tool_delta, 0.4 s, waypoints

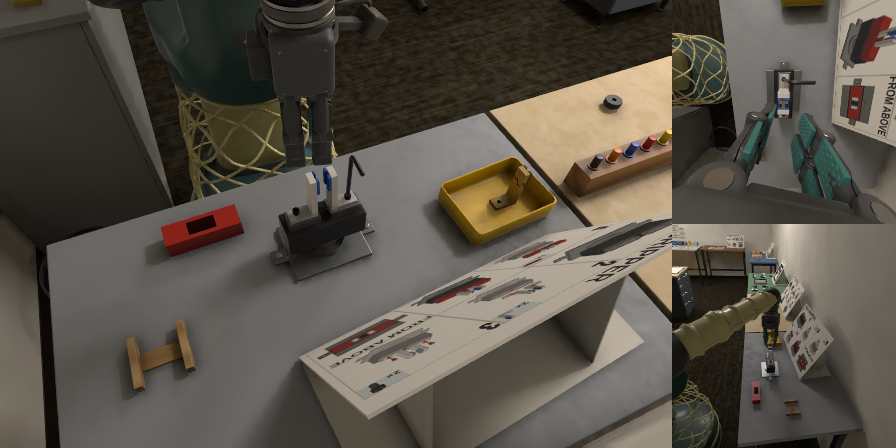R -32 374 387, 0 100 0, 12 0 -99, 32. Camera 601, 0 81 58, 100 0 0

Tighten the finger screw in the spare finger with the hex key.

R512496500500500450500
